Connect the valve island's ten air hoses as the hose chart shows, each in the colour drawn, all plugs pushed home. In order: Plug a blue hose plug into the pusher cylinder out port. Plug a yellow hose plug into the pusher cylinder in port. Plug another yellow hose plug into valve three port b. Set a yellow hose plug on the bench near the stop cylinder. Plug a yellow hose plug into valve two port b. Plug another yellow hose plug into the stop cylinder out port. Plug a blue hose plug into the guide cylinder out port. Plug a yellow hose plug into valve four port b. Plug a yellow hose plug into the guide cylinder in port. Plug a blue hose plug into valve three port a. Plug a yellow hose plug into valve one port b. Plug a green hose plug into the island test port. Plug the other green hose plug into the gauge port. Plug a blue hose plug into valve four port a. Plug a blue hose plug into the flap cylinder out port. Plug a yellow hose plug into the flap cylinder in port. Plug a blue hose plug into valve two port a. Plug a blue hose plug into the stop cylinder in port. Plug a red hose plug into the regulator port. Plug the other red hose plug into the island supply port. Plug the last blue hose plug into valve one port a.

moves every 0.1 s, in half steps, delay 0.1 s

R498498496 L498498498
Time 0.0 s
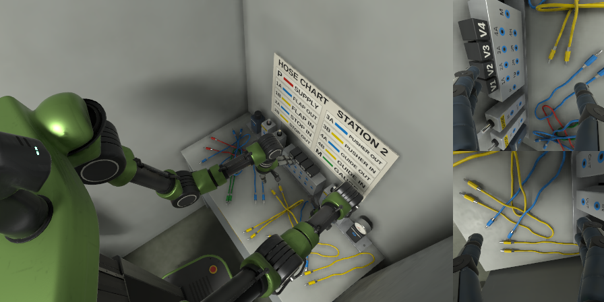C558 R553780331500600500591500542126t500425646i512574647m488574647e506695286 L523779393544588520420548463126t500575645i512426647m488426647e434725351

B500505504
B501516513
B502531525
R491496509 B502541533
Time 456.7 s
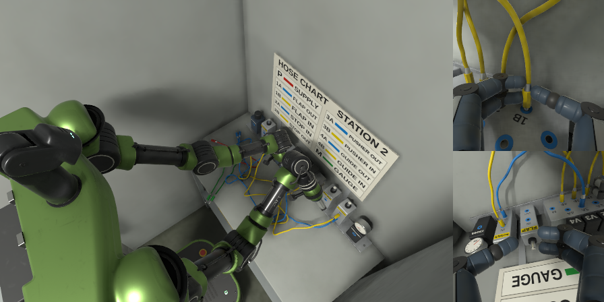C558 R554765358528594518460494592023t500479629i512520630m488520631e479744304 L534812410528590467453542578005t500511628i512489631m488488630e450728384

L507496505
L509496507
L509496507
L511496509
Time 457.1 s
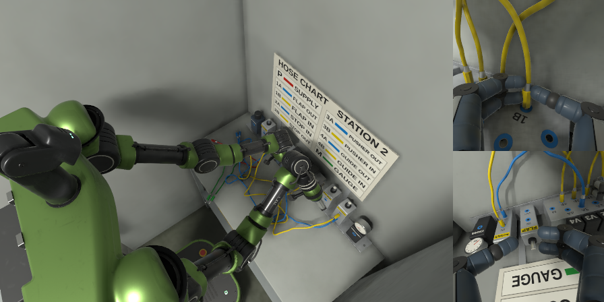C558 R554765358528594518460494592023t500479629i512520630m488520631e479744304 L535812411527590467453542578005t500510628i512489631m488488630e452726385

hold
hold
hold
hold
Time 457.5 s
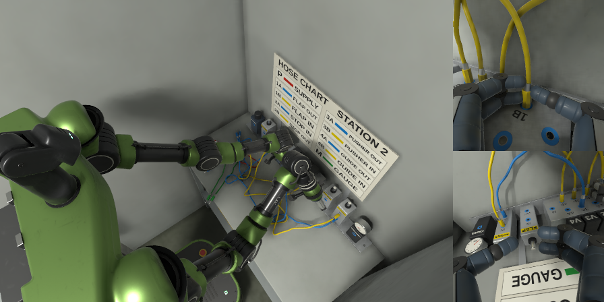C558 R554765358528594518460494592023t500479629i512520630m488520631e479744304 L536812411527590467453542578005t500510627i512489631m488488630e453724385

L504494503
hold
L504492503
hold
hold
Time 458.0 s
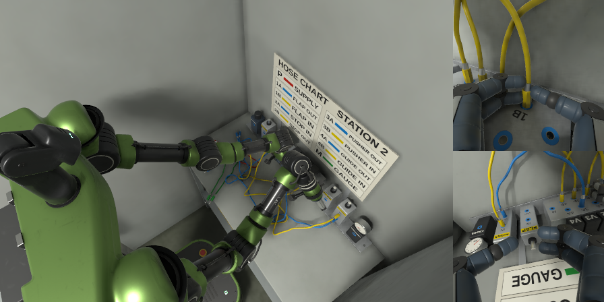C558 R554765358528594518460494592023t500479629i512520630m488520631e479744304 L536812411527591467453542578005t500510627i512489631m488488630e453724385

hold
L502494502
L498494500
L496494499
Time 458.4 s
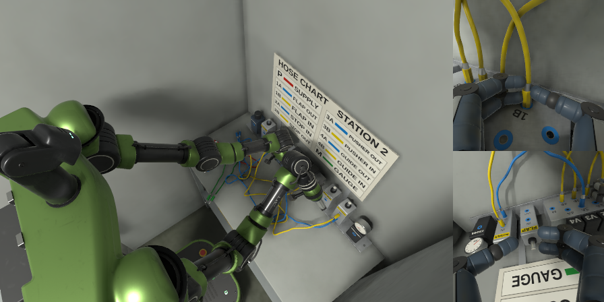C558 R554765358528594518460494592023t500479629i512520630m488520631e479744304 L536812411527590467453542578005t500510627i512489631m488488630e453724385

L496496497
L496496497
hold
hold
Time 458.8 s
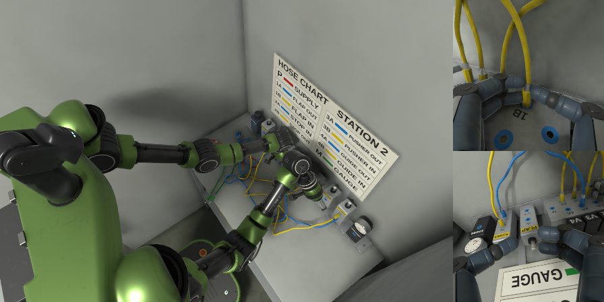C558 R554765358528594518460494592023t500479629i512520630m488520631e479744304 L535812411528590468453542578005t500510627i512489631m488488631e451727385

hold
Lt500488492i500511493m500512493
Lt500495496i500505496m500506496
Lt500504501i500497499m500499499
Lt500506502i500495500m500496500
Lt500506502i500494500m500496500
Lt500505502
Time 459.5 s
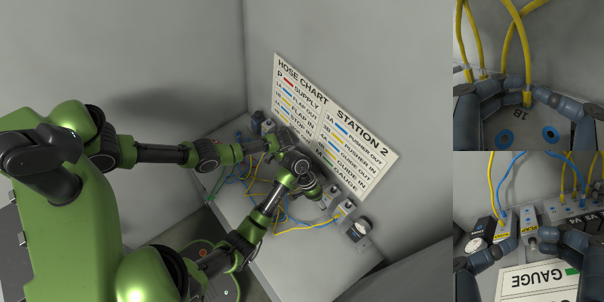C558 R554765358528594518460494592023t500479629i512520630m488520631e479744304 L535812411528590467453542578010t500514628i512487630m488486630e451727385

Lt500502501i500498500
L498498500
Li500501500
hold
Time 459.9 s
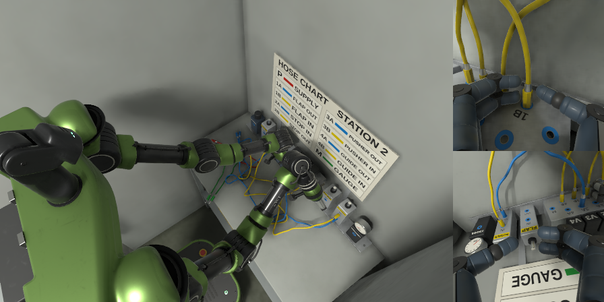C558 R554765358528594518460494592023t500479629i512520630m488520631e479744304 L535812411528590467453542578018t500518630i512483631m488483631e451726385

hold
hold
hold
L496496497
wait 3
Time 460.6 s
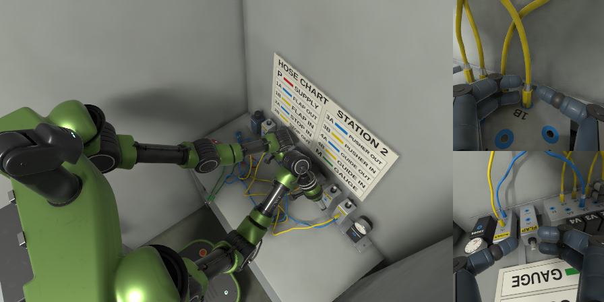C558 R554765358528594518460494592023t500479629i512520630m488520631e479744304 L535812411528590467453542578017t500518630i512484630m488483631e451727384

R496500497505504495500 L486482498506500499500
R491500495511506489500 L473462497512500500500i500499500
R485502492518512482500 L458436499521498505500
R480502488523516477500 L448414502528496511500t500502499i500498500m500498500
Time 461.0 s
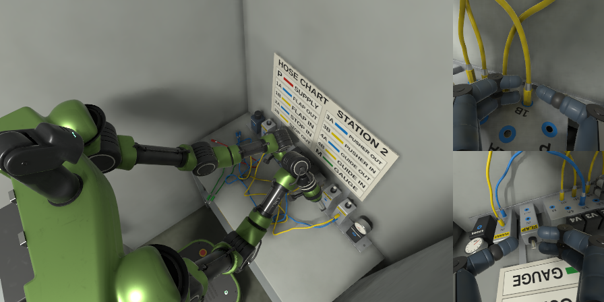C558 R554765358531593520462493592023t500479629i512520630m488520631e477745302 L534809411528591470453540579017t500518630i512484630m488483631e447732382

R478504487527518476500 L443402509530496516500
R476506487530520478500 L442402519529496519500t500502500i500498500m500498500
R472508485530524484500 L442410535524496517500
R468508484530528494500 L440418550522498515500t500501500i500498500m500499500
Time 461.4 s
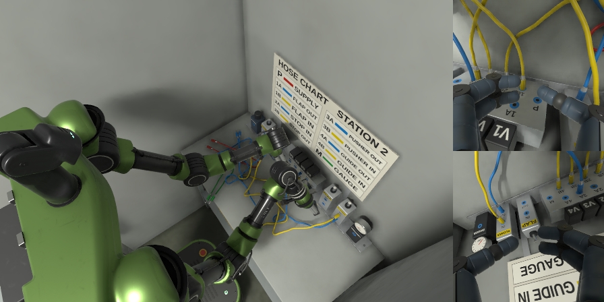C558 R551766356546584530470483594023t500479629i512520630m488520631e469751295 L524793413521597487449522583021t500520629i512482631m488482631e439739377

R466508482528532500500 L435426563518498516500
R464508482529532502500 L434430569516498514500t500501500m500499500
R462508485531530502500 L435436575512498513500
R460510485531530502500 L437442578509498511500
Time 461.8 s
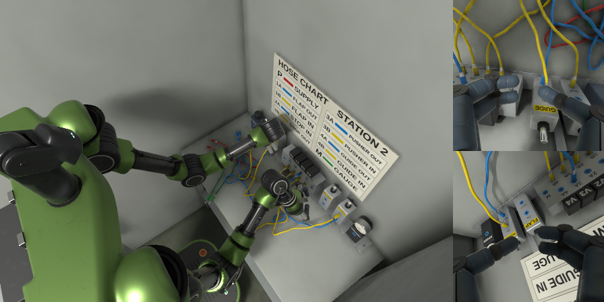C558 R545767353554576535487466593023t500479629i512520630m488520631e463754288 L513779424512599499447507584023t500521629i512480631m488481631e436741378

R460512487531530504500 L438442582505498509500
R460512487531530504500 L440440586503500508500
R460514489531528506500 L442436586499500506500
R458514489531528506500 L444436584499500506500
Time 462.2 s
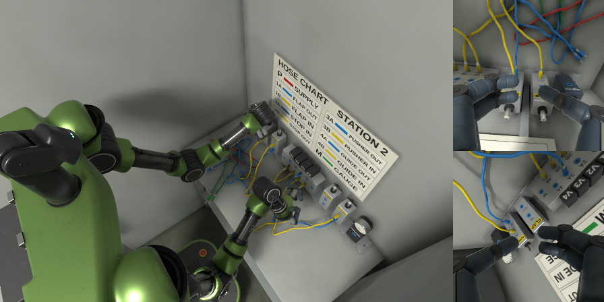C558 R537770351561569539508446584023t500479629i512520630m488520631e456757280 L500768441506600503446500584024t500521629i512480631m488480631e435740386

R457514491532528510500 L442440582497500506500
R457514491532528512500 L444444582497500506500
R457514491530528514500 L451450573
R457514491528528517500 L461456561499500504500
